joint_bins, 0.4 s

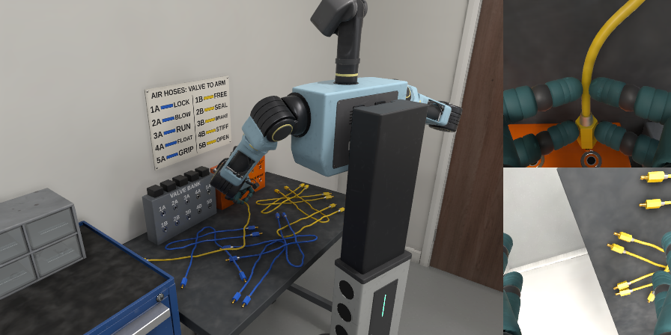R joints -40 65 33 136 69 -97 -61, 302 -365 1031, 0 0 -100, 0 100 0, 112, tips 19 -66 131, 19 66 131, -19 66 131, -19 -66 131. L joints 33 15 -51 77 30 -87 -32, 489 102 857, 7 3 -100, -28 96 1, 3, tips 19 9 109, 19 -11 109, -19 -14 108, -19 13 108. Torso joints 832. Base. Camera -662 764 1549, 79 -49 -37, -54 -84 -2

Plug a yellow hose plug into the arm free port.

128 128 128 128 128 128 128 255 128 128 128 128 128 128 128 128 128 128 128 128 128 128 128 127 128 128 128 1 128 128 128 128 128 128 128 128 128 128 128 128 128 128 128 128
